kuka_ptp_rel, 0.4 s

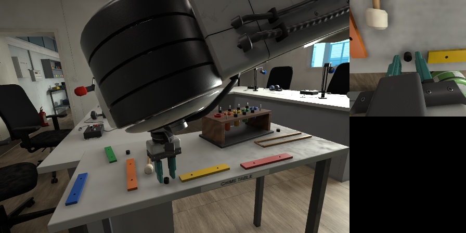R joints -79 77 108 103 -73 -75 -15, 698 173 27, 0 0 -100, -22 -98 0, 32. Torso joints 440. Base. Camera 297 429 340, 77 -59 -25, -62 -78 -6

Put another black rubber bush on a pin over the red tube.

PTP_REL {A1 0.24, A2 -0.86, A3 0.60, A4 -0.99, A5 0.71, A6 0.52, A7 0.34}
GRIP(0.0)
